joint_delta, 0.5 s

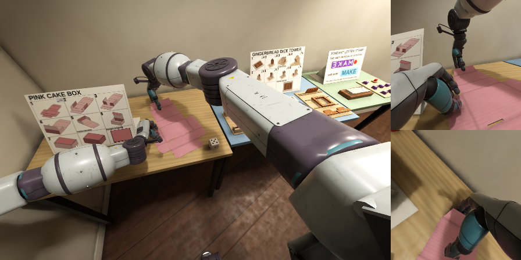R joints 97 5 -103 35 91 -61 21, 916 -14 44, -37 -7 -93, 91 17 -37, 94, tips 21 1 153, 29 115 154, 6 116 154. L joints 75 42 -95 110 -9 -58 119, 711 25 28, 42 -37 -83, -91 -18 -38, 14, tips 22 -41 153, 30 -75 154, 6 -76 155. Torso joints 530. Base. Camera 148 -25 643, 62 -20 -76, -31 -95 0

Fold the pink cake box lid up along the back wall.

R504516497538491503519500t500499500i500500500m500500500 L498499498496497501500516t492517502i500500500
